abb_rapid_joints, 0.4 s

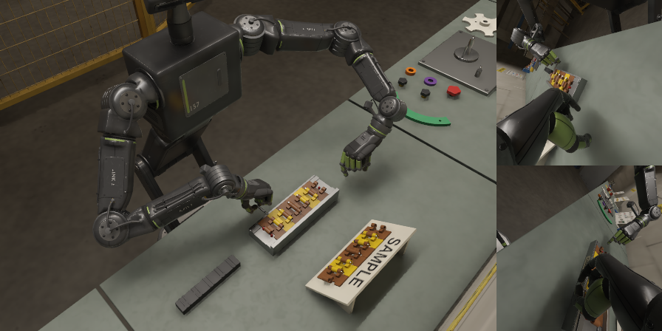R joints 34 39 -56 126 54 -67 -26, 351 -43 40, 24 -1 -97, 1 100 0, 0, tips 18 38 106, 19 57 107, 7 45 62, -10 43 56, -22 42 51. L joints 71 59 -86 83 122 -68 -108, 468 270 50, 23 -11 -97, 43 90 0, 32, tips 15 -14 124, 15 -79 125, 7 -43 74, -10 -40 66, -21 -40 59. Torso joints 462. Base. Camera 872 -555 1066, -49 45 -75, 70 72 -3
T_ROB_R: MoveAbsJ [34.4,39.1,-56.2,125.7,54.3,-67.0,-25.9], vmax, fine, tool0;
T_ROB_R: g_MoveTo 0.0;
T_ROB_R: Set_thumb [17.6,37.6,105.6];
T_ROB_R: Set_index [18.6,56.9,107.1];
T_ROB_R: Set_middle [6.5,44.9,62.5];
T_ROB_R: Set_ring [-10.5,43.5,56.2];
T_ROB_R: Set_little [-22.0,42.1,50.7];
T_ROB_L: MoveAbsJ [70.9,59.0,-85.7,83.1,122.3,-68.2,-108.5], vmax, fine, tool0;
T_ROB_L: g_MoveTo 32.1;
T_ROB_L: Set_thumb [15.0,-14.2,124.2];
T_ROB_L: Set_index [15.3,-79.2,125.2];
T_ROB_L: Set_middle [6.6,-43.3,73.8];
T_ROB_L: Set_ring [-9.7,-40.3,65.8];
T_ROB_L: Set_little [-21.0,-39.5,59.2];
Set_torso [461.8];
Set_base [0.0,0.0,0.0];

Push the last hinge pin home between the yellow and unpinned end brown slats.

T_ROB_R: MoveAbsJ [35.4,38.5,-56.3,123.5,57.7,-67.5,-27.6], vmax, fine, tool0;
T_ROB_R: Set_thumb [18.7,43.2,102.5];
T_ROB_R: Set_index [19.5,51.4,103.8];
T_ROB_R: Set_middle [6.5,45.0,62.4];
T_ROB_R: Set_ring [-10.7,43.7,56.1];
T_ROB_R: Set_little [-21.6,42.1,50.6];
T_ROB_L: g_MoveTo 32.4;
T_ROB_L: Set_thumb [15.0,-13.9,124.0];
T_ROB_L: Set_index [15.3,-79.9,125.1];
T_ROB_L: Set_middle [6.6,-43.5,73.5];
T_ROB_L: Set_ring [-9.7,-40.3,65.4];
T_ROB_L: Set_little [-20.7,-39.5,59.2];
Set_base [0.1,0.0,0.0];
